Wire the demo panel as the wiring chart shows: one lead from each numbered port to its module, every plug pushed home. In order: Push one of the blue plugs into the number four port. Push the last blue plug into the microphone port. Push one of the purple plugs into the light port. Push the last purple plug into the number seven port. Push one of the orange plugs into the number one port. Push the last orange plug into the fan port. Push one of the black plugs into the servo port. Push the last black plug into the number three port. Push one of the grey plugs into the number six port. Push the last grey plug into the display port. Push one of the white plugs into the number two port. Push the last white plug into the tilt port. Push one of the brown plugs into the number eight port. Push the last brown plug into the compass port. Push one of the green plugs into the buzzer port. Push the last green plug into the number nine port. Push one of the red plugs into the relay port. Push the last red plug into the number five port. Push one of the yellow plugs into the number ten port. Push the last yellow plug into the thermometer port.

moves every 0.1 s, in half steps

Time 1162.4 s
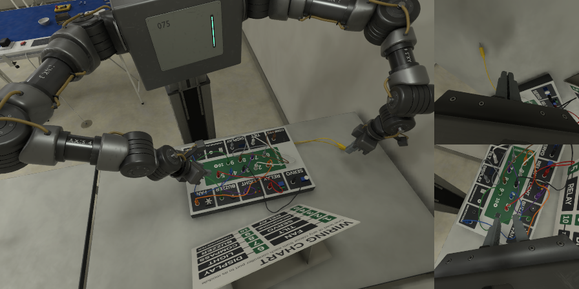C556 R481665337541584536571495430026e400575305 L607681362479597514445500416002e614588407

R555422502506480472500 L385444498520452536500e496474494
R584446509510480468500 L378460500521452540500e503504508
R612460511512482464500e547530495 L372468497517450545500e510524530
R624474518511482461500e565544493 L371478499512450547500e521546551
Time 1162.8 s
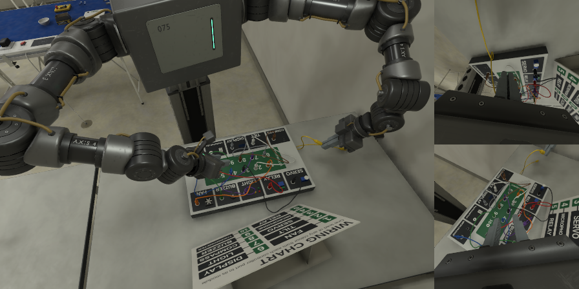C556 R500654339554569548578482440026e403576305 L581673361449585513477501403002e615587409

R631480523509484461500 L378480500507452548500e522558564
R626494530508486462500 L390486502504458545500
R623496531508488462500 L415484499500466534500
R622502533506490462500 L438488499499476523500
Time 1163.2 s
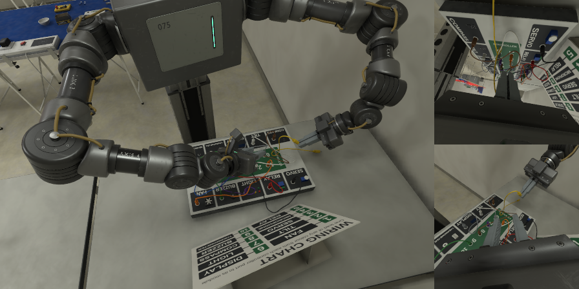C556 R526652345564550558576464447026e420588305 L561670361427568497505501400002e618598421

R615512534505492465500 L464492499499486514500
R599522537503494469500 L486496499499494508500
R577534534504496474500
R553540529504498480500
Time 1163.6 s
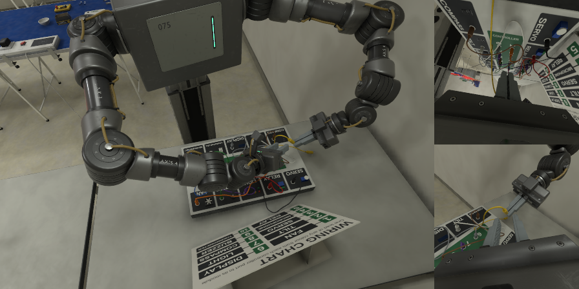C556 R545657352570535563570450449026e435604311 L558669361424564494509501400002e619600425

R530540522501500487500
R512532513500502494500
R505522508
R500510504501500498500
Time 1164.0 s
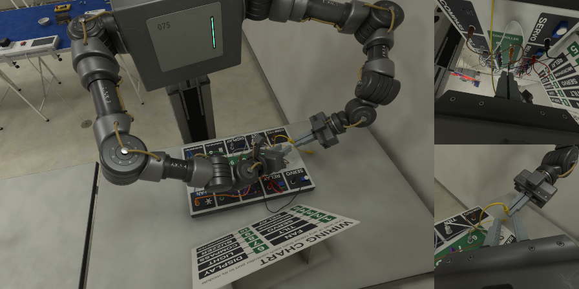C556 R548663354572531563568448449026e439611314 L558669361424564494509501400002e619600425

hold
hold
hold
hold
hold
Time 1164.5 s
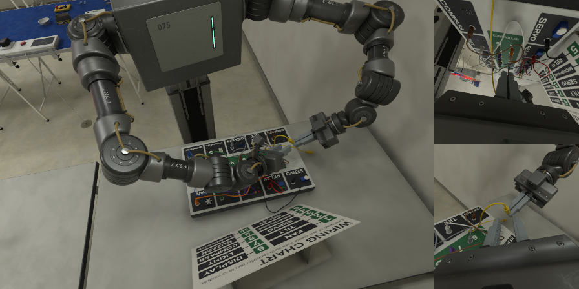C556 R548663354571531563568447449026e439612314 L558669361424564494509501400002e619600425

R506500507
R514500514
R523500524
R529500531499500497500
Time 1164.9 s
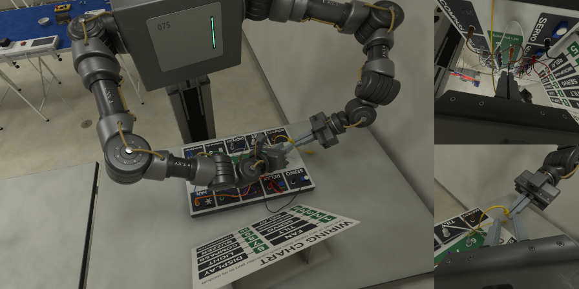C556 R551663357571531563568447449026e442613316 L558669361424564494509501400002e619600425

R525500529
R516500519
R507498509 L498500499
hold
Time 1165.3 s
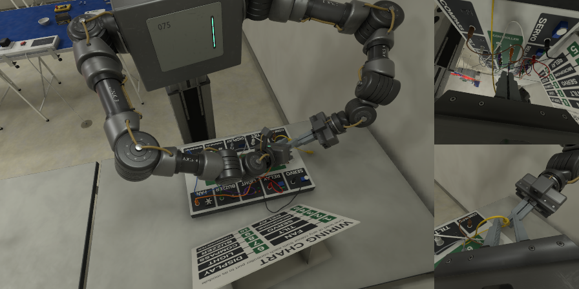C556 R555663361572530563567446449026e446614318 L558669361424564494509501400002e619600425

R500500500
R500500500500500500473
hold
hold
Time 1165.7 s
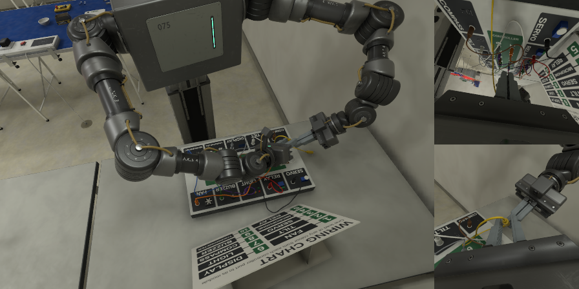C556 R555663362572531563567446449013e446614318 L558669361424564494509501400002e619600425

hold
hold
hold
hold
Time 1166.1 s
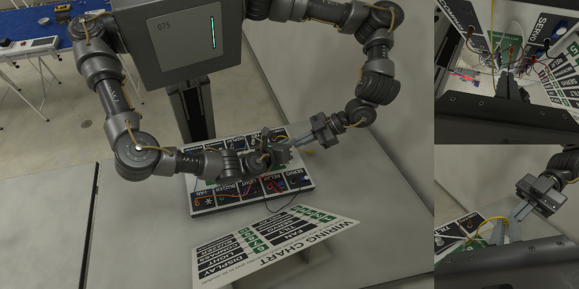C556 R555663362572531563567446449011e446614318 L558669361424564494509501400002e619600425

hold
hold
hold
hold
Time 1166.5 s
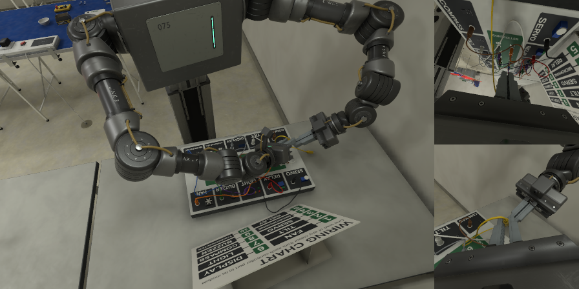C556 R555663362572531563567446449011e446614318 L558669361424564494509501400002e619600425

hold
L499500502500500500520
hold
hold
hold
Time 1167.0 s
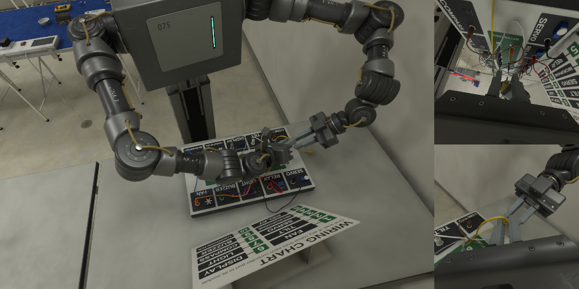C556 R555663361572531563567446449011e446614318 L558669361424564494509501400022e619600425

L501498498
L506494500
L516490504500500496500
L528488506500498489500
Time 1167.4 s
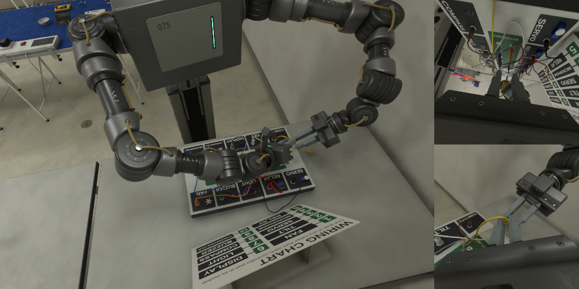C556 R555663361572530563567446449011e446614318 L559668362424565494509500400022e619599426

L538492513502498479500
L548502521505496465500
L553518529506496451500
L553544534508494436500
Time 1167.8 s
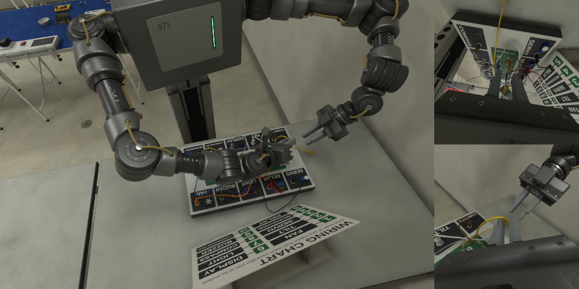C556 R555663361572530563567446449011e446614318 L569669366442581494512501401022e621594429

L553566536510494431500
L551582535509494433500
L545590533508494441500e487520456
L537584527507496455500
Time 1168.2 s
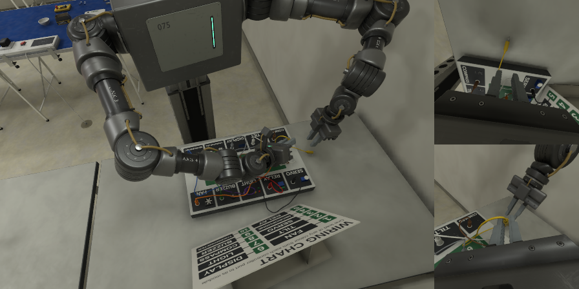C556 R555663361572530563567446449011e446614318 L580685373484599497516500401022e619596423

L527570519506498468500
L515550512503498482500
L508530507
L502512505501500496500
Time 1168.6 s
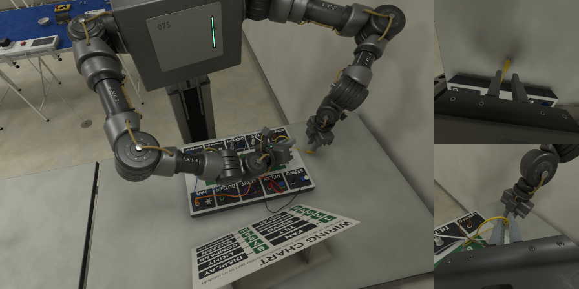C556 R555663361572530563567446449011e446614318 L584696376499600500518500402022e617601419

L501502503501500498500
hold
L498500499
hold
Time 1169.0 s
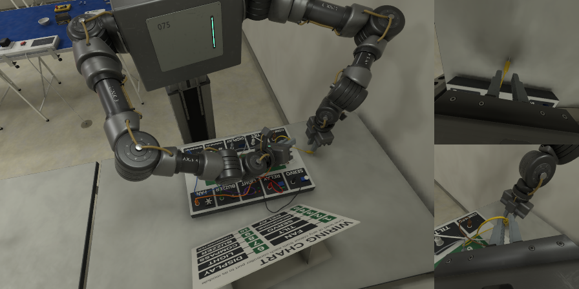C556 R555663361572530563567446449011e446614318 L584697376500600500518500402022e617601419

hold
hold
L512510502500504500500
L525520503500506500500
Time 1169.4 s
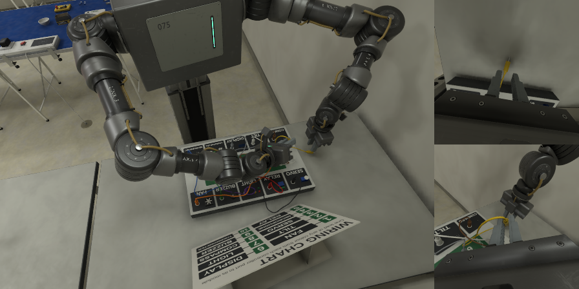C556 R555663361572530563567446449011e446614318 L585697376500600500517500401022e617601419

L535534505500508500500
L539544504500510500500
L526544504
L512536502
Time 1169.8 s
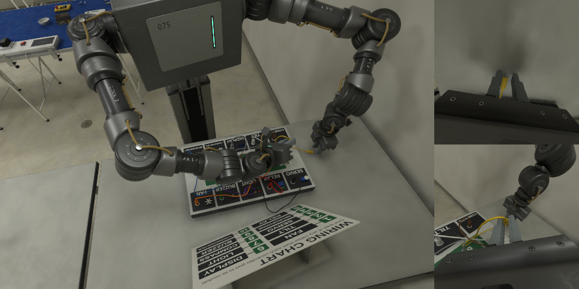C556 R555663361572531563567446449011e446614318 L592706377500600501511501401022e617605422

L502522501
L498512499
L498506499
L500502500
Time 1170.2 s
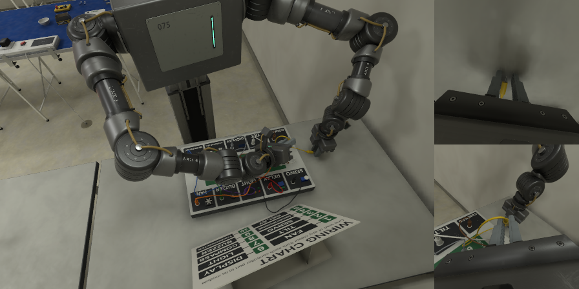C556 R555663361572530563567446449011e446614318 L592709377500600500511500401022e617607421

hold
L500500500500500500478
hold
hold
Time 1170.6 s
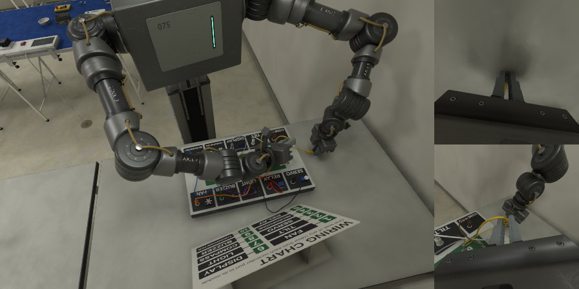C556 R555663361572530563567446449011e446614318 L592709377500600500511500401003e617607421

hold
hold
hold
R484500498500500504500 L500490500
R466502493503498510500 L496478500499500502500
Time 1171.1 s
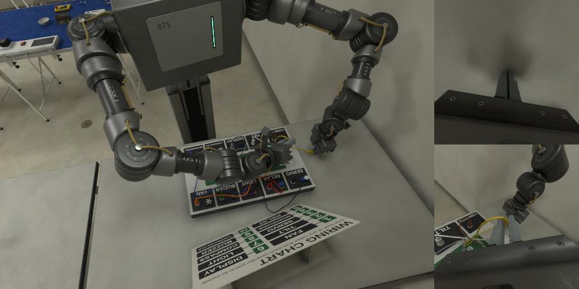C556 R554663361571531563568447449011e445613317 L592709377500600500511500401002e617606421

R440502488502496518500 L486458499500500506500
R416502484501494524500 L472438495499500513500e511462511
R390504479500494532500 L452414492498500523500
R376508475501494537500 L433400489497500531500
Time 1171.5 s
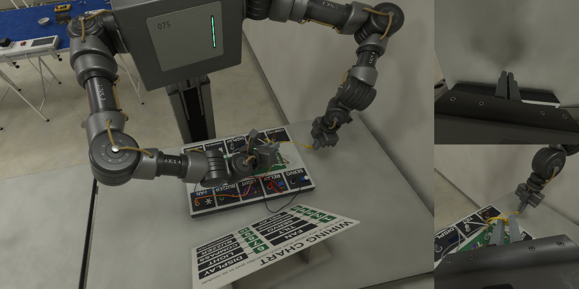C556 R537664358564542565577460450011e435605311 L586696376491600499511500401002e619600424

R370508475498494538500 L417400487496500539500
R368510474496494537500e438428476 L404408486496500548500
R368512474496496539500 L391426483495500558500
R370516475494498538500 L385444481492500564500
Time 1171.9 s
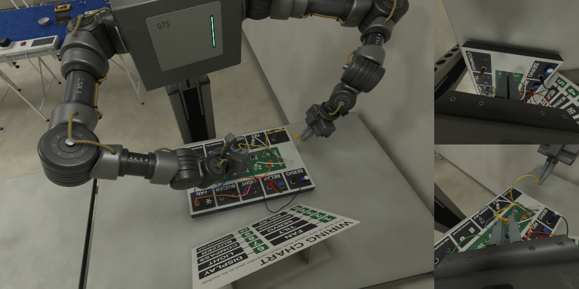C556 R510666353548558565586481453011e421591306 L567677373460591495512500401002e620595428

R376524475491500533500 L389460482492500564500
R385530477491500529500 L399472484493500557500
R407534481493500523500 L425482488493500545500
R430536486495500517500 L452488492495498530500e497520501
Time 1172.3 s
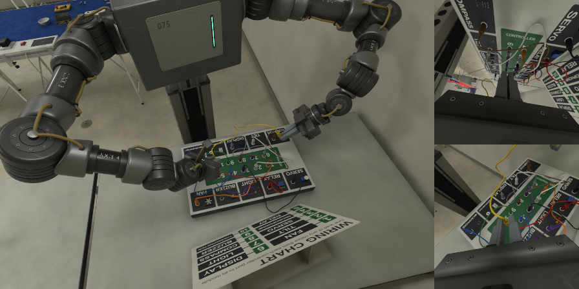C556 R487672348536570561588496453011e409584304 L546671370428569492511500401002e620602430

R458532492496498511500 L478494496498498516500
R478524496
R490514498499500502500 L500500500
hold
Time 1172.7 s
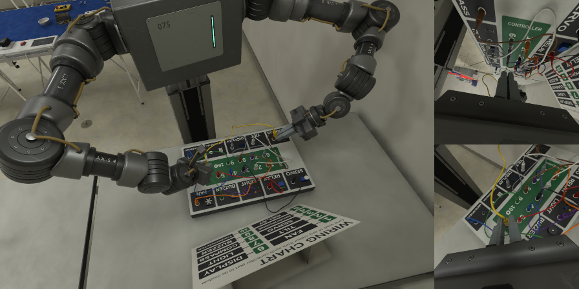C556 R481677347532573560589500454011e408585304 L544670369424564491512500401002e620602431

hold
hold
hold
hold
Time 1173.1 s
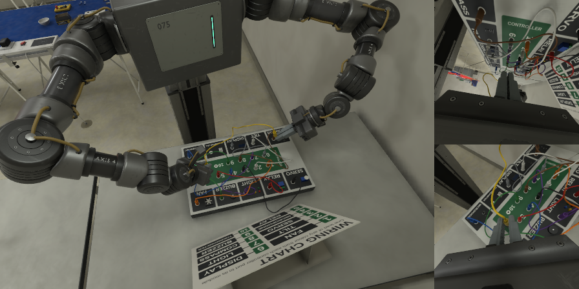C556 R481677347532573560588500453011e408585304 L544670369424564491512500401002e620603431

hold
hold
R500500500
hold
R507502509
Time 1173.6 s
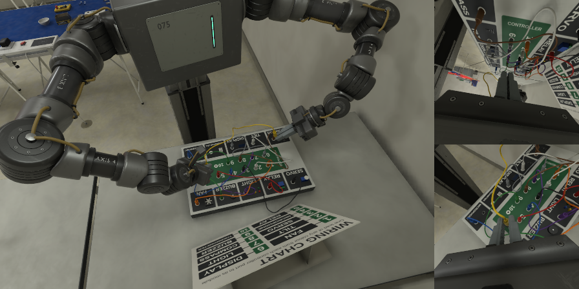C556 R481677347532573560588500453011e408585304 L544670369424564491512500401002e620603431

R520504521
R533506536 L500500500
R543510549
R538520545
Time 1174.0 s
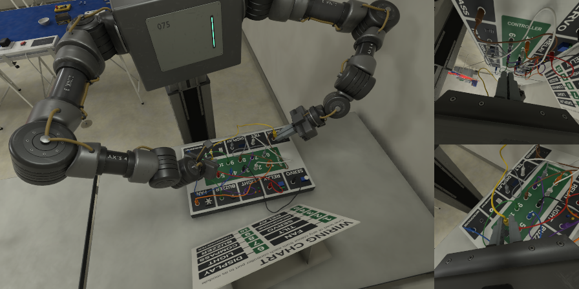C556 R487679354532573560588500453011e414588305 L544670369424564491512500401002e620603431

R528534532
R514546514
R505552504
R500544500
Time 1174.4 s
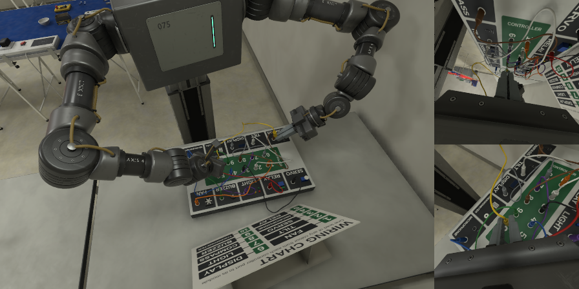C556 R491688358532573560588500453011e420596306 L544670369424564491512500401002e620603431

R497532501
R493518502
R489506502
R480500503
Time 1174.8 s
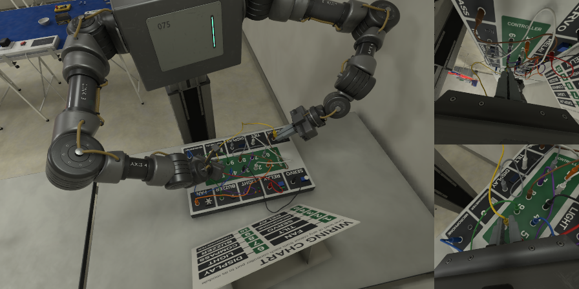C556 R490692358532573560588500453011e419600307 L544670369424564491512500401002e620603431

R470500505
R472500506
R481498504
hold
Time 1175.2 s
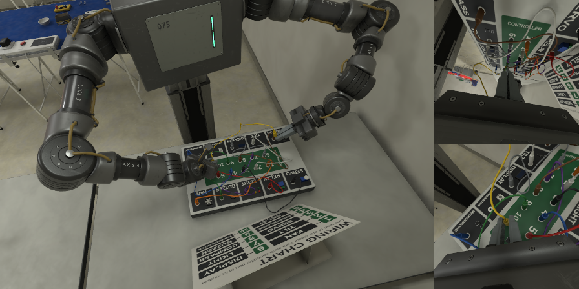C556 R485692359532573560588500453011e415599306 L544670369424564491512500401002e620603431

R503498499
R510498497
R514498497
R513498499
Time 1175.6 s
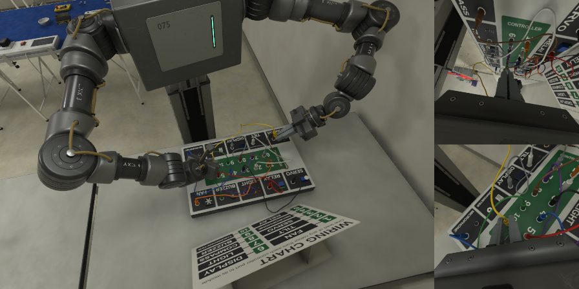C556 R486692359532573560588500453011e416599306 L544670369424564491512500401002e620603431

hold
R502500501
R500502500
R500506500
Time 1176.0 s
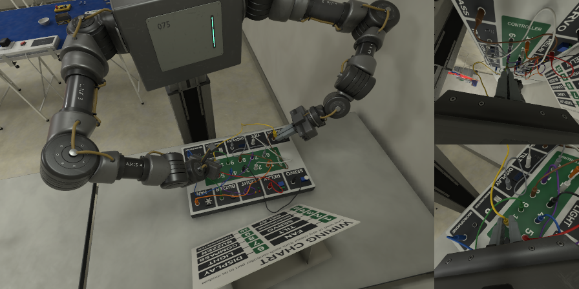C556 R487692359532573560588500453011e417599306 L544670369424564491512500401002e620603431

R500514500
R500520500
R500524500
R500524500
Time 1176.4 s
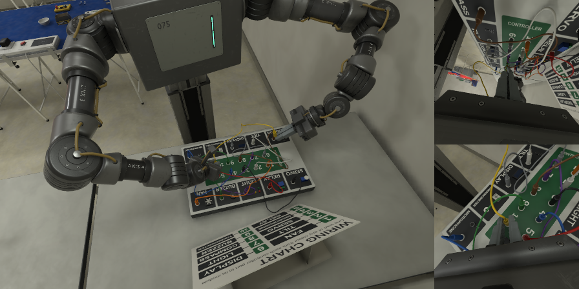C556 R487694359532573561588500453011e418602307 L544670369424564491512500401002e620602431

R500524500
R500520500
hold
R500512500
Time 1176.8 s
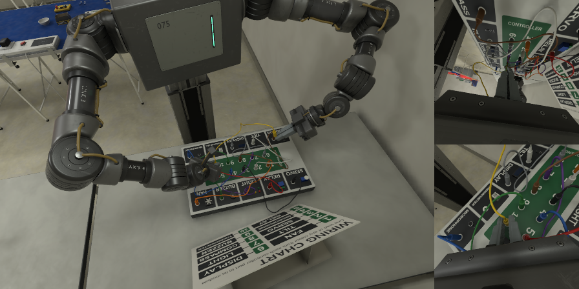C556 R487696359532572561589500454011e418603307 L543670370424564491512500401002e620603431

R500504500
R500502500
hold
hold
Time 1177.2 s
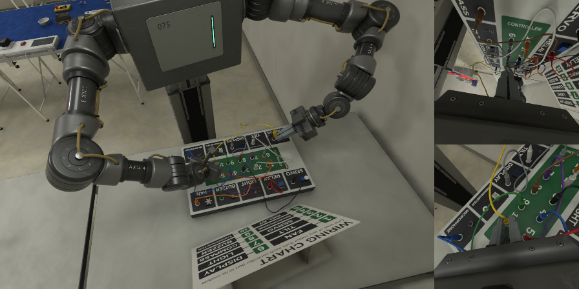C556 R487696359532573561588500453011e418603307 L544670369424564491512500401002e620603431

hold
hold
R500502500499500502516
hold
hold
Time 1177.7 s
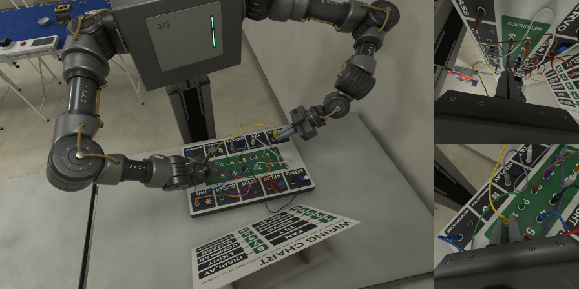C556 R487696359531573560588500453012e418602307 L544670369424564491512500401002e620603431

hold
hold
hold
R498498499
R498494495
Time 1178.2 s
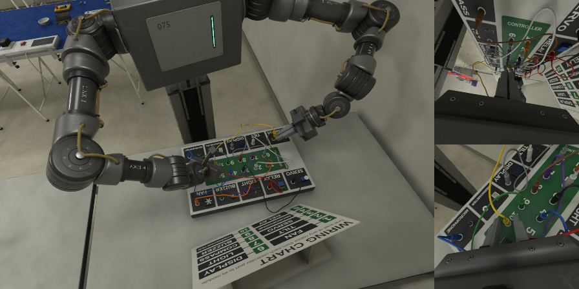C556 R487696359531573560588500453027e418602307 L544670369424564491512500401002e620603431

R494484487498500499500
R487468478493500502500
R481450467487500506500
R478428457479500511500
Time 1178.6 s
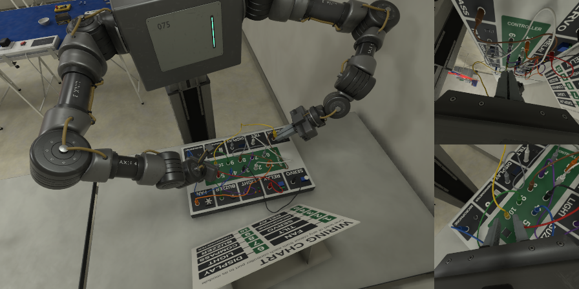C556 R484688353529578555588500453027e415595305 L544670369424564491512500401002e620603431

R477410455476500512500
R480396462479498509500e490384503
R492392471486498503500e484390507
R514398486498496493500
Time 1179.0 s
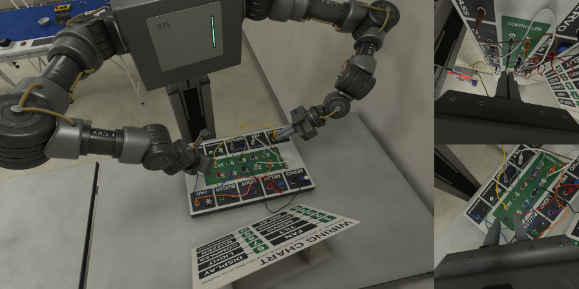C556 R482666345526586544589497454027e412572305 L544670369424564491512500401002e620603431

R541412499511496483500
R572432507518496475500
R598450512521496469500
R618468522519496467500
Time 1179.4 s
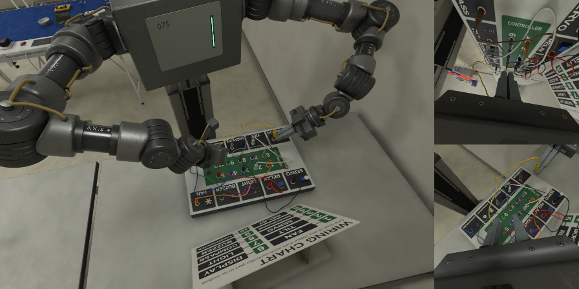C556 R498653347539574555589486456027e412570306 L543670369424564491512500401002e620602431

R626482530518498466500
R625492536516500465500e563564503
R620502540513500466500e566572506
R606516541510502469500e562578511
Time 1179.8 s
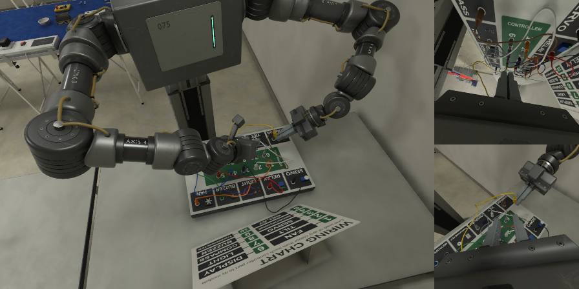C556 R523651355554557562584470455027e425583306 L544670369424564491512500401002e620603431

R588530539508502475500
R562538533505502481500
R539540528503502486500
R518536520503502493500
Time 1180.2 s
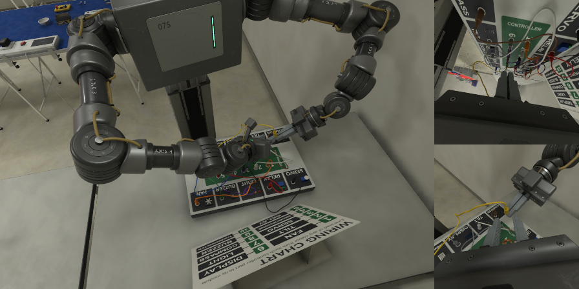C556 R535659361560548564580462453027e434597309 L544670369424564491512500401002e620603431

R506524511501502496500
R500512504
hold
hold
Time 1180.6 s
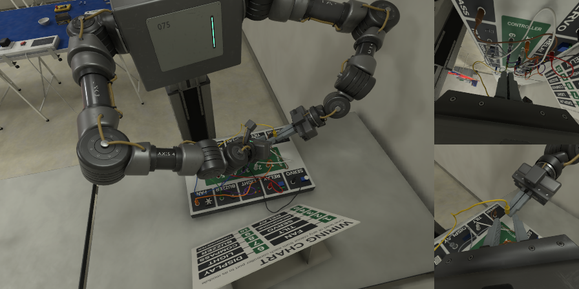C556 R535661362561547564579462452027e435600310 L544670369424564491512500401002e620603431

R506502507500500504500
R514504514498500510500
R524506527498502516500
R530508533498502523500
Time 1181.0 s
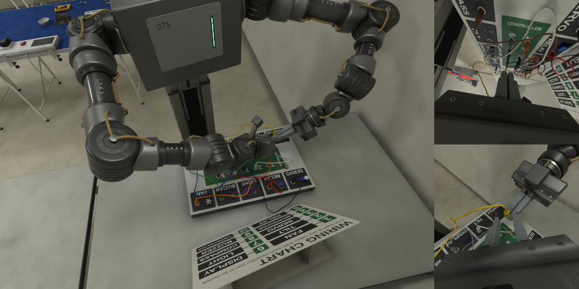C556 R539663366557553563582468452027e440599311 L544670369424564491512500401002e620603431

R527510530496502520500
R518506520497500514500 L500500500
R507502509
hold
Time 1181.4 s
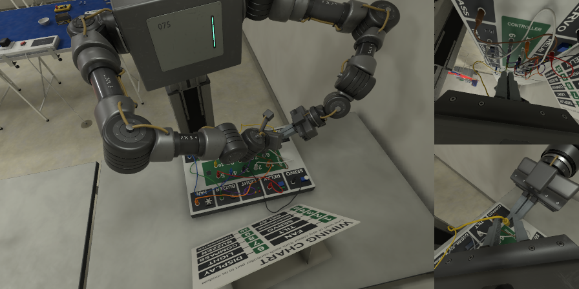C556 R542664370553558562584475452027e448596315 L544670369424564491512500401002e620603431

R497500501
R499500502500500500473
hold
hold
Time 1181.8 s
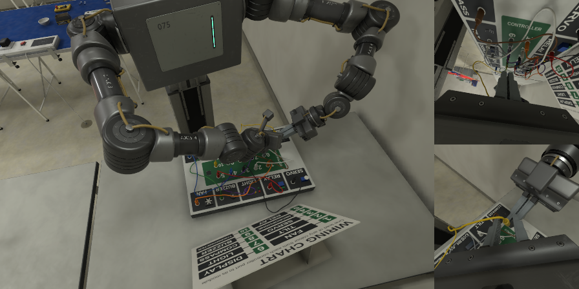C556 R542664370553558562584475452020e448596315 L544670369424564491512500401002e620603431

hold
hold
hold
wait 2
L500500500500500500520
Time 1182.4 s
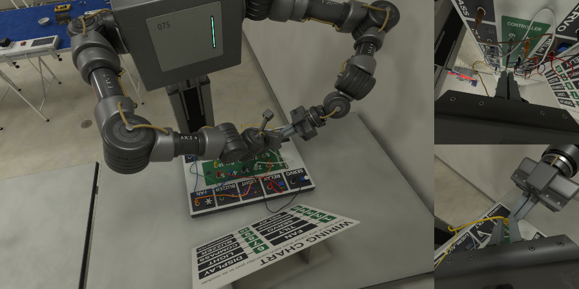C556 R542664370553558562584475452011e448596315 L544670369424564491512500401002e620603431

hold
hold
hold
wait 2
L502496501
